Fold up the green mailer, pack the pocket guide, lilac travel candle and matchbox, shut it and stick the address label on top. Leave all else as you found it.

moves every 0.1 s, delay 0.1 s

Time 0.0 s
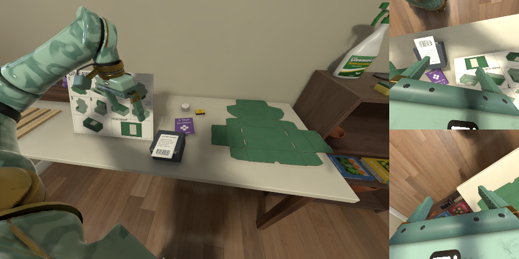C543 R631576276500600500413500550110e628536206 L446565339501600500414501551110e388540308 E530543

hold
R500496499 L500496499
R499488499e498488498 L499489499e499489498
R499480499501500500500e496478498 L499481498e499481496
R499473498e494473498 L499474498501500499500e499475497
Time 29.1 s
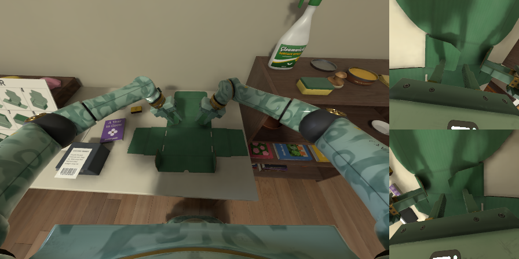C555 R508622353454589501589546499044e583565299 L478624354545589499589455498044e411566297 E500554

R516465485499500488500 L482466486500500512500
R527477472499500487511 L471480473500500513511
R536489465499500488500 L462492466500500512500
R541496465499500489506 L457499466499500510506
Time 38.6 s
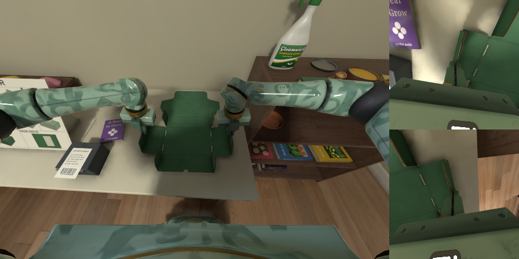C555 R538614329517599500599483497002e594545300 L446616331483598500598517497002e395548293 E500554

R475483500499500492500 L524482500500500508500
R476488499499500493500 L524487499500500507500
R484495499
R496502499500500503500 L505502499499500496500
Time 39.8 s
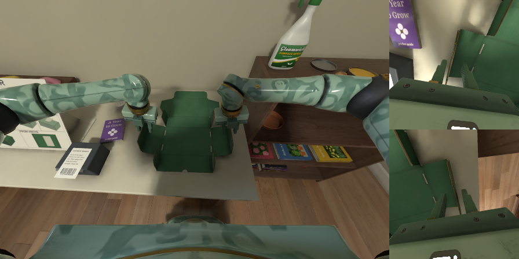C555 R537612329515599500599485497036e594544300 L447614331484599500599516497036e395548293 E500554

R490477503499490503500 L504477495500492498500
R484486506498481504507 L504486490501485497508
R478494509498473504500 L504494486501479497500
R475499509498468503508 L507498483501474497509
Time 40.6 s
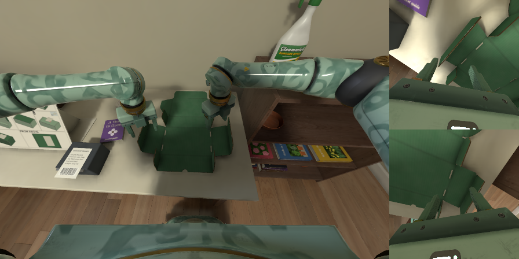C555 R521604334506600501581495559072e584538305 L452605321492600498588508547075e392540292 E500554

R469505510498466503500 L509499481501471498500
R467511512499467503509 L509500482501471498508
R467522513500471502500 L510501482501471498500
R468531514500477501509 L510501482502472498509
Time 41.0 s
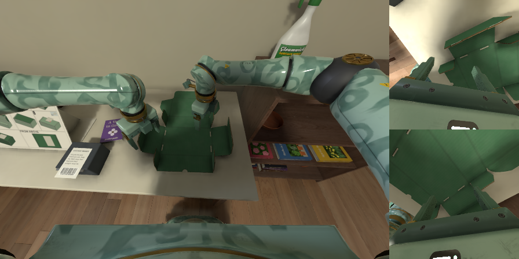C555 R507606339501600500542500591090e571539307 L456605313496600497560505580091e391537292 E500554

R469535514500481501500 L509504483502472498500
R471535514501483500506 L509510483502473497503
R475534512501486500500 L507521486502479498500
R480532510501490500500 L504530490502485499500
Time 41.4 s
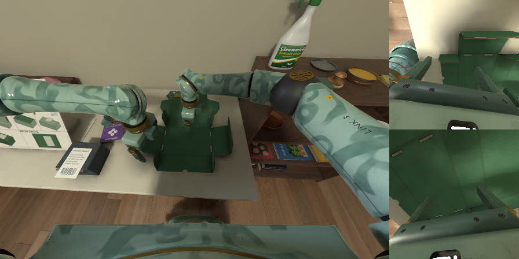C555 R494621345501600499512501599105e553548307 L460608306500600500523500597103e392537292 E500554

R489527506501495500500 L503534494503489499500
R496521502 L503532496503492499500
R500512500501500501500 L502519498502496500500
R501502499499500500500 L500491500499502500505
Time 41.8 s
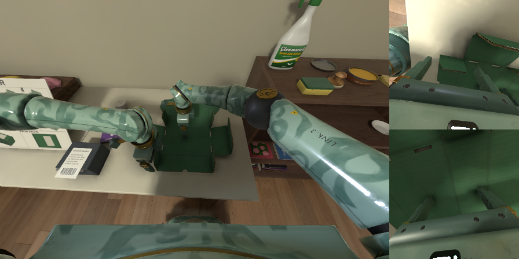C555 R489630347501600500503500600105e542555304 L462621303501600504504496600103e393546292 E500554

L499484501499503500500
R499499499500500500500 L499493500
L500500499500500500497
hold
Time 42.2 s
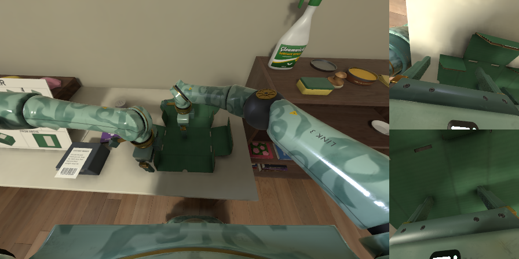C555 R489631347501600499503501600105e541555303 L462619303501600503506497600108e393544292 E500554

R501501500
R501506499
R500508499
R500508499
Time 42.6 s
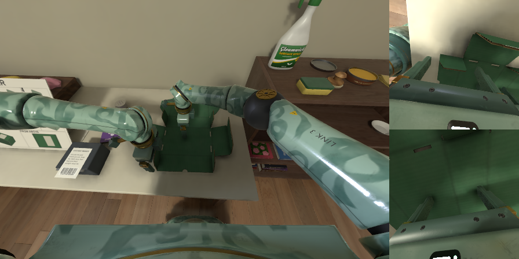C554 R489631348501600500503500600105e541555304 L462619303501600503506497600105e393544293 E500554

hold
hold
hold
L499505504
L498509507
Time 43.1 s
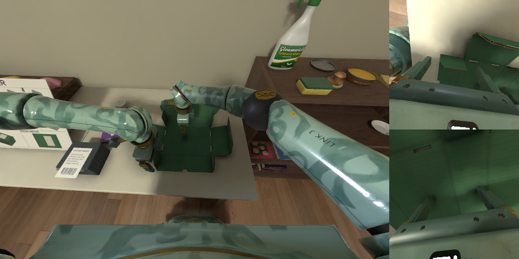C554 R489631348501600500503500600105e541555304 L462619303501600503506497600105e393544293 E500554

L498512508501499500500
L499510509
L499502510
L500493511
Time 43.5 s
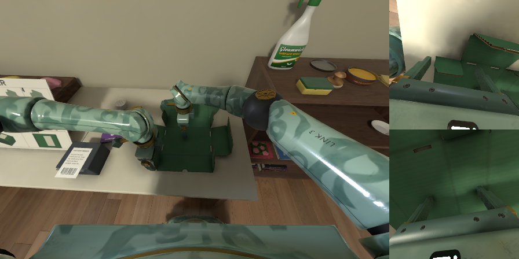C554 R489631348501600500503500600105e541555304 L461623306501600504505496600105e393547293 E500554

L501486512
L501483515
L500482520
L500482525
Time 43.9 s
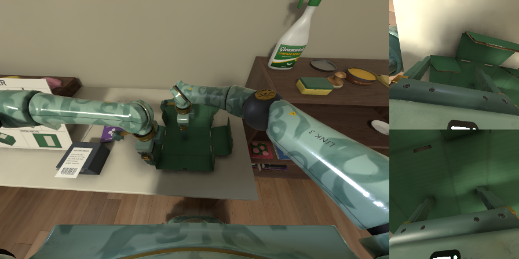C554 R489631348501600500503500600105e541555304 L461619310501600503505497600106e394544294 E500554

L501485529
L502489526
L501495504
L502502478
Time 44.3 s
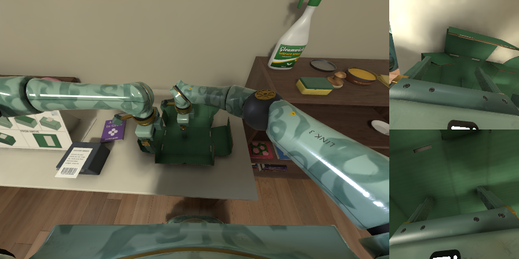C554 R489631348501600500503500600105e541555304 L462612320501600503505497600106e396540295 E500554

L509511464502499500500
L519519462503499500500
L531523472504500500500
L540522484506501500500
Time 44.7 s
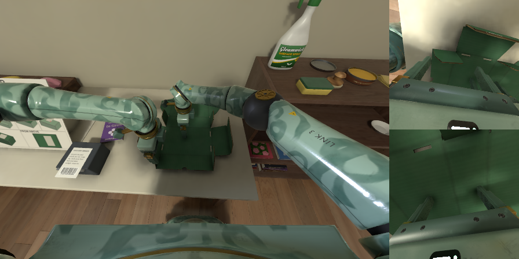C554 R489631348501600500503500600105e541555304 L466616307501600506504494600105e397543296 E500554

L546519492506500500500
L547515496505500499500
L544511499503500499500
L536507502503500499500
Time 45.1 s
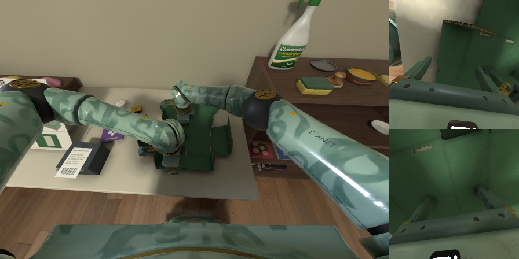C554 R488631348501600500503500600105e541555304 L485625302501599514504486599105e416550304 E500554

L526506506507500499500
L515504509512501499495
L506494508512501499500
L501483506509500499490
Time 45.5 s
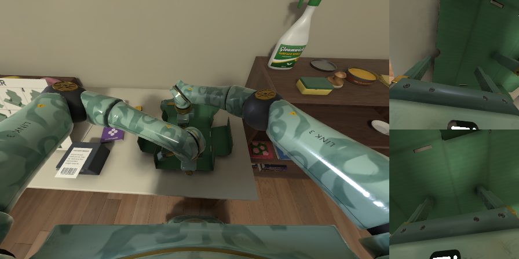C554 R488631348501600500503500600105e541555304 L496628304501598522504478597105e429552307 E500554

L500480507506500500500
L500482510502500501484
L500488512497500500500
L500495515494500500480
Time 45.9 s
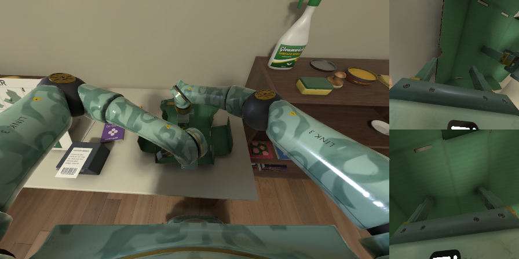C554 R488631348501600500503500600105e541555304 L497621306502594533505467594075e430547308 E500554

L500504512491500500500
L500512509488500500474
L500519506487500500500
L500523504487500500483
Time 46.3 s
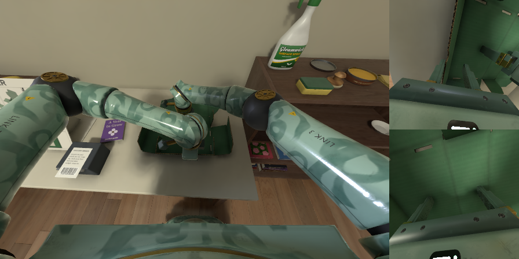C554 R489631348501600500503500600105e541555304 L497621310501598522505478597042e428548307 E500554

L500521500489500500500
L499515499492500500500
L499508499496500500500
hold
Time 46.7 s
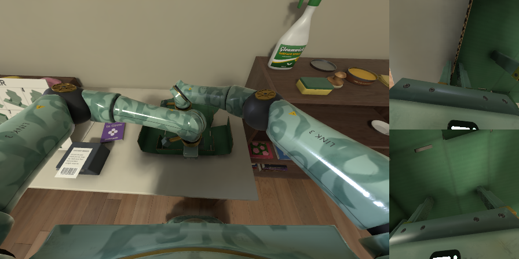C554 R489631348501600500503500600105e541555304 L498628310501600505505495600015e428554306 E500554

hold
L499500502500500500485
hold
hold
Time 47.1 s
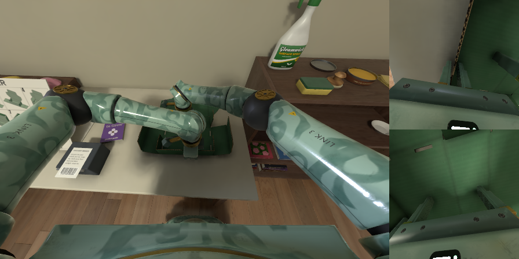C554 R488631348501600500503500600105e541555304 L497630310501600504505496600006e428554306 E500554

hold
R501508499 L500502498498500500500
L499506499
L499511498
L499512498
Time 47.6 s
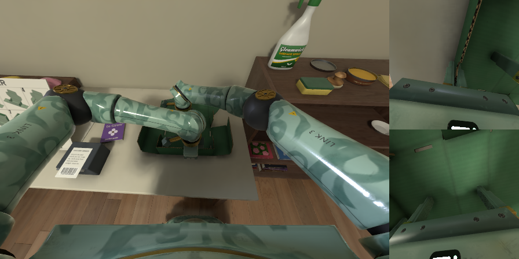C554 R489631348501600500503500600105e541555304 L498630310501600504504496600003e428554306 E500554

hold
hold
R507499501
R515491504500500500503
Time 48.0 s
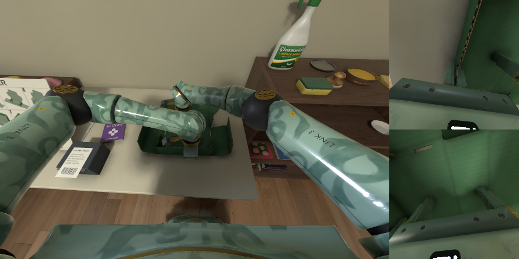C554 R489631348501600500503500600105e541556304 L498630310501600505504495600003e429554306 E500554

R528487512500500500503
R537489517500500500492
R541495517
R540497514500501500490
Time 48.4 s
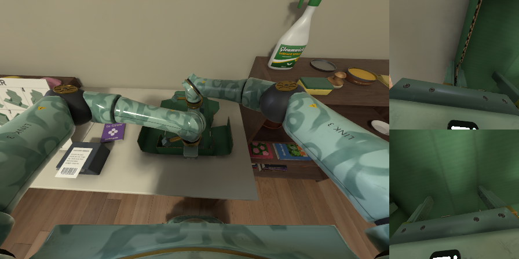C554 R502627353501600500503500600100e551552306 L498630310501600504504496600003e428554306 E500554

R540498509
R538500503
R532500498
R523499494
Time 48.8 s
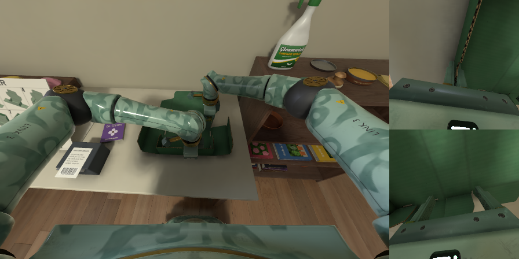C554 R518626355501600500504500600096e565550307 L498630310501600504504496600003e428554306 E500554

R512497494499500500500
R504495494499500500503
R500491494
R500487493500500500496
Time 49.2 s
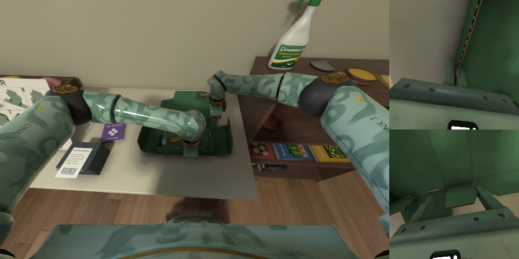C554 R523624353500600500503500600100e573548307 L498630310501600504504496600003e428554306 E500554

R500485489
R500485486499500500497
R499485481
R498487477497500500503
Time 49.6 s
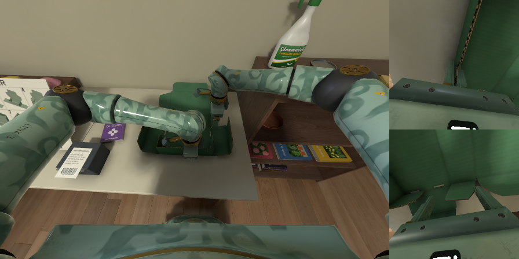C554 R523617349500600502504498600097e578543306 L498630310501600504504496600003e428554306 E500554

R498491475
R498494474
R498498474
R498502475
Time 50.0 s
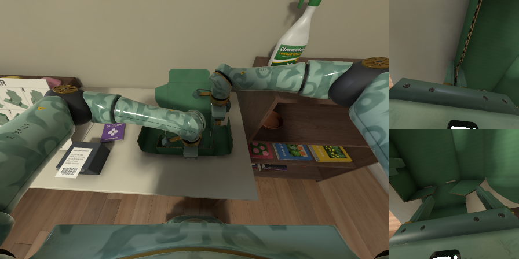C554 R522612340500600502504498600101e583539305 L498630310501600504504496600003e428554306 E500554

R499506477
R500509480
R499511483
R498512486497500500494
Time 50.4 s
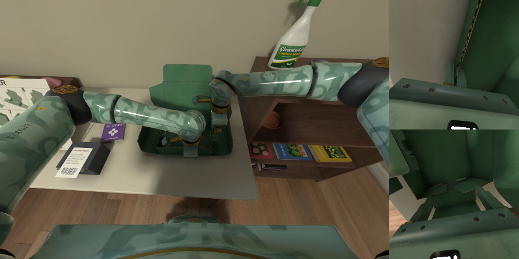C554 R521612331500600503504497600100e586539305 L498630310501600504504496600003e428554306 E500554

R498511491
R499509497497499499488
hold
R500506500498500500491
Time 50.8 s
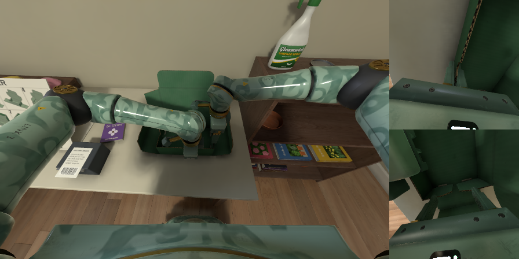C554 R521614328501600502503498600081e586540304 L498630310501600504504496600003e428554306 E500554

hold
R500506502
hold
hold
L499508499499500501519
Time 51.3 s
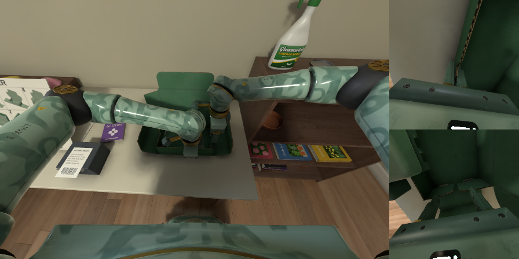C554 R520614328500600500503500600073e586540305 L498630311501600504504496600003e428554306 E500554

L498502499499500501522
L491488500
L481471501499500500504
L474465502
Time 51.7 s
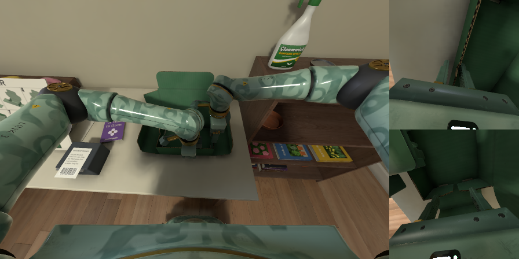C554 R520614328500600501503499600072e586540304 L495626310500600503504497600029e427553306 E500554

L469464503500501500509
L466466504500504500500
L465468506501509500518
L465475516504519499500
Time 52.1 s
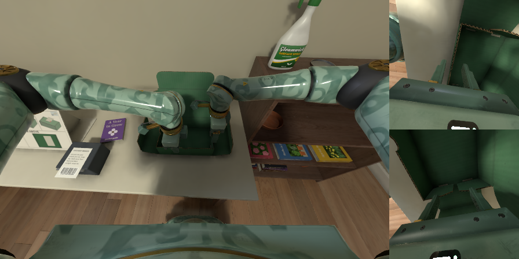C554 R520614328500600501503499600072e586540304 L481611311501600504508496600052e413542304 E500554

L466482525506528498517
L467485530507532498500
L469486531507532498516
L471488529507532498500
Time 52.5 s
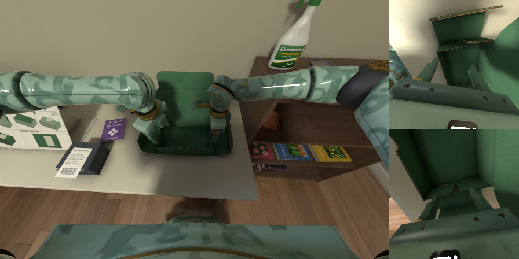C554 R520614328500600501503499600072e586540304 L467603322508599511547486587086e396540296 E500554

L472490525508532498510
L477493517509532498500
L482496509510531499506
L486500501511531499500
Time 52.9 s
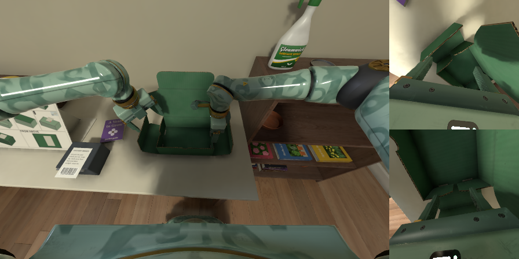C554 R520614328500600501503499600072e586540304 L456599331518597517581476554105e385543286 E500554

L489503496511532498505
L492504494511531498500
L493504494510528499500
L496502496506518499500
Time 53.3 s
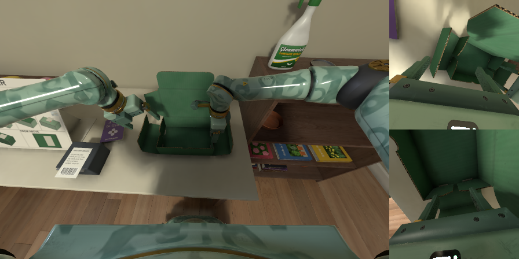C554 R520614328500600501503499600072e586540304 L451600330529593522595469507110e378547277 E500554

L499501499502507499500
L500501501
L500501501500500500500
hold
hold
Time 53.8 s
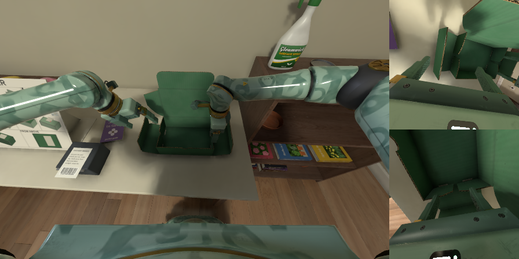C554 R520614328500600501503499600072e586540304 L450600329532592522595468495110e375548273 E500554

L502522503499500498500
L503544505498500496500
L503547505498501495500
L504541505498501495500
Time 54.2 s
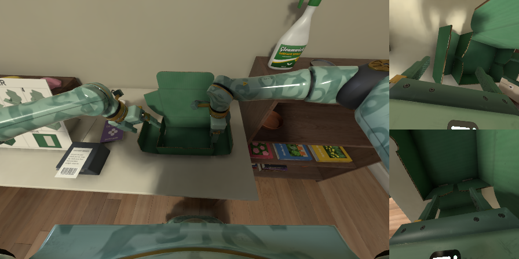C554 R520614328500600500503500600072e586540304 L451612330536591520593464496110e376552273 E500554

L507532504499500496500
L511523503500499497500
L515509501502499498500
L516497500504498499500
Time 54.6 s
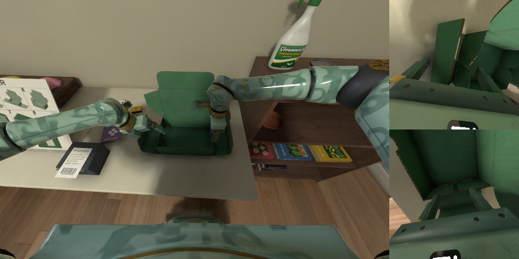C554 R520614328500600500503500600072e586540304 L455624332541589519591459496110e379560274 E500554

L514487501509496499500
L513480503513494497500
L515477508513494495500
L516477512512494495500
